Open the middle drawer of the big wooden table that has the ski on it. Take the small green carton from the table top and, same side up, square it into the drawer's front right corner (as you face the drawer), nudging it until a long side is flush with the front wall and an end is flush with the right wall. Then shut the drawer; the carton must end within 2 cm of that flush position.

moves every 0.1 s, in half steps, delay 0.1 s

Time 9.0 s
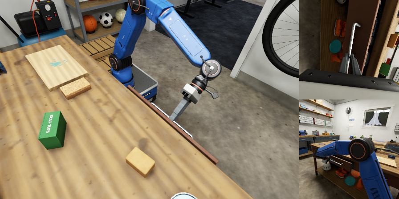C547 R530656366443564449452423457010

R582494576
R582494576
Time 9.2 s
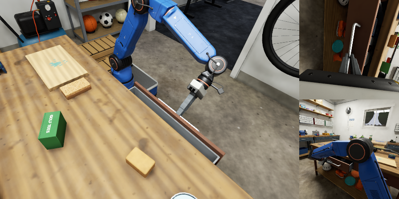C547 R539656373443564449452423457010

R581494575
R576494571
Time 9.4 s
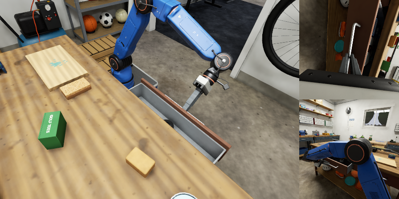C547 R547656381443564449452423457010

R567494563
R555494553
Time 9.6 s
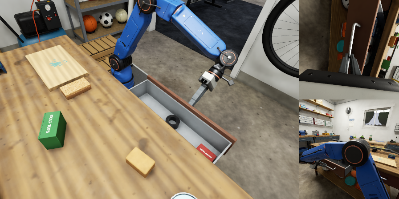C547 R553656386443564449452423457010

R540494540
R526494528
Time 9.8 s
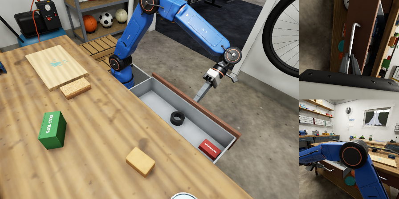C547 R560656392443564449452423457010

R516494519
hold
